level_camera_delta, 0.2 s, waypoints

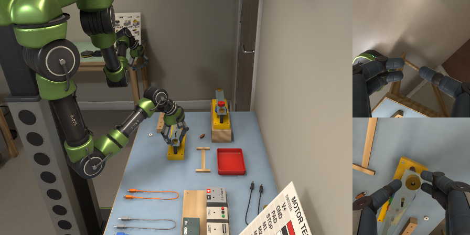R -43 753 1079, 0 100 0, -91 0 -42, 31, tips 0 -24 145, 12 24 147, -12 23 147. L -267 710 1789, 0 100 0, 89 0 46, 22, tips 0 20 130, 12 -19 130, -12 -19 131. Base. Camera 851, -3 51 86, 100 5 0

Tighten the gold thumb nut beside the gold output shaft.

R500500500500499500501t500501500i500501499m500500500 L500500500500500500501t500500500i500500500m500500500 B500500500
